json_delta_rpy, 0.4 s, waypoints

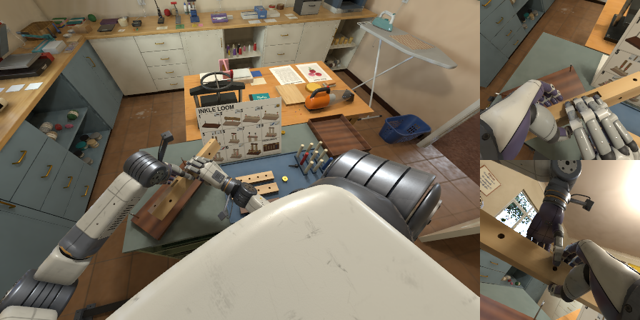R 471 -91 1063, 82 38 -43, 39 18 90, 44, tips 15 16 124, 21 75 125, 4 76 125, -12 76 122, -27 88 110. L 472 -63 1064, -20 -52 -83, -84 -34 42, 56, tips 15 -11 124, 21 -82 126, 4 -82 126, -13 -83 121, -27 -85 109. Base. Camera 107 -43 1609, 45 -34 -83, -61 -79 0

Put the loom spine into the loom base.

{"right": {"position": {"x": -0.5, "y": 0.0, "z": 0.8}, "rotation": {"roll": 0.1, "pitch": 0.0, "yaw": 0.0}, "grip": 0.31, "thumb": {"thumb_x": 4.0, "thumb_y": 33.0, "thumb_z": -9.0}, "index": {"index_x": -0.1, "index_y": -15.6, "index_z": -3.0}, "middle": {"middle_x": -0.4, "middle_y": -8.7, "middle_z": -2.1}, "ring": {"ring_x": 0.4, "ring_y": -4.4, "ring_z": -0.5}, "little": {"little_x": -0.1, "little_y": -0.6, "little_z": 0.4}}, "left": {"position": {"x": -0.3, "y": 0.1, "z": 0.2}, "grip": 0.41, "thumb": {"thumb_x": 0.1, "thumb_y": -8.5, "thumb_z": 0.7}, "index": {"index_x": 0.0, "index_y": 8.3, "index_z": -0.1}, "middle": {"middle_x": 0.0, "middle_y": 9.6, "middle_z": -0.1}, "ring": {"ring_x": 0.0, "ring_y": 9.0, "ring_z": 0.0}, "little": {"little_x": 0.1, "little_y": 9.3, "little_z": 0.0}}, "base": {"forward": 0.0, "left": 0.1, "turn_left": 0.0}}
